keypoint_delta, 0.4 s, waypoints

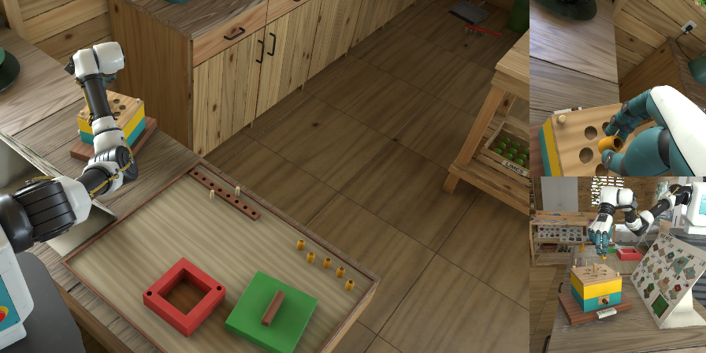R -389 1062 1313, 0 100 0, -45 0 90, 14, tips 15 31 124, 24 59 125, 7 60 125, -10 43 56, -22 42 51. Base. Camera 1288, 7 72 69, 100 -10 0

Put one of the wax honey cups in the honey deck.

R503499498493501513506501488t501512497i499496498m499494498r500500500l500500500 B499500499
